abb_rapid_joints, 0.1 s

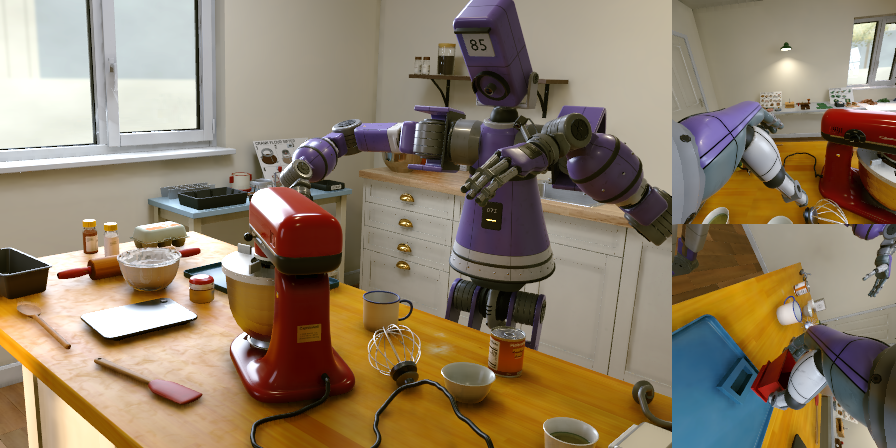R joints 106 110 -116 112 123 -42 -109, 315 -420 119, 52 -11 -85, 21 98 0, 49, tips 15 15 124, 23 78 125, 6 79 125, -10 42 56. L joints 69 44 -36 107 54 -65 56, 559 127 367, 32 -54 -78, -94 -6 -34, 96, tips 15 12 123, 21 -105 125, 4 -106 126, -12 -107 122. Torso joints 537. Base. Camera 1708 510 587, -84 -49 -23, -51 86 3
T_ROB_R: MoveAbsJ [105.8,109.9,-115.7,112.2,123.1,-42.4,-108.6], vmax, fine, tool0;
T_ROB_R: g_MoveTo 48.6;
T_ROB_R: Set_thumb [15.5,15.1,124.3];
T_ROB_R: Set_index [23.5,78.2,125.1];
T_ROB_R: Set_middle [6.0,79.0,125.1];
T_ROB_R: Set_ring [-10.1,42.3,56.4];
T_ROB_L: MoveAbsJ [69.4,44.0,-35.6,107.3,53.7,-65.2,56.1], vmax, fine, tool0;
T_ROB_L: g_MoveTo 96.0;
T_ROB_L: Set_thumb [15.3,12.3,122.6];
T_ROB_L: Set_index [20.6,-104.5,124.6];
T_ROB_L: Set_middle [3.9,-106.1,125.5];
T_ROB_L: Set_ring [-12.4,-106.8,121.6];
Set_torso [536.7];
Set_base [0.0,0.0,0.0];

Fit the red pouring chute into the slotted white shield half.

T_ROB_R: MoveAbsJ [104.5,108.9,-110.9,114.2,120.6,-43.5,-101.0], vmax, fine, tool0;
T_ROB_R: g_MoveTo 33.6;
T_ROB_R: Set_thumb [17.4,41.1,119.1];
T_ROB_R: Set_index [22.5,64.9,123.1];
T_ROB_R: Set_middle [5.6,65.8,122.0];
T_ROB_L: MoveAbsJ [69.4,44.0,-35.6,107.2,53.8,-65.1,56.0], vmax, fine, tool0;
T_ROB_L: Set_thumb [15.2,13.1,122.4];
T_ROB_L: Set_index [20.6,-105.1,124.0];
T_ROB_L: Set_middle [4.0,-106.3,125.5];
T_ROB_L: Set_ring [-13.0,-107.2,121.6];
Set_base [-0.1,0.1,0.0];
